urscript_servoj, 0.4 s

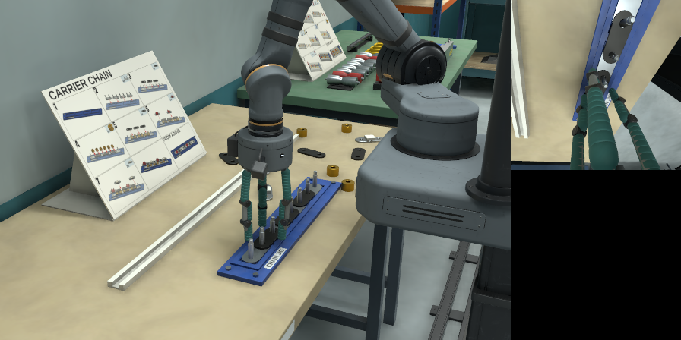R joints 59 -107 36 125 -6 23 73, 347 94 886, 0 0 -100, -51 -86 0, 58. Torso joints 799. Base. Camera -92 1107 1471, 38 -84 -39, -91 -41 0
servoj([1.0366, -1.8746, 0.6223, 2.1743, -0.1060, 0.3947, 1.2776])
rq_move(140)
set_torso([0.799])
set_base([0.000, 0.000, 0.0000])

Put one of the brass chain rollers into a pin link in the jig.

servoj([1.1263, -1.7913, 0.4119, 2.3029, -0.1267, 0.4864, 1.0777])
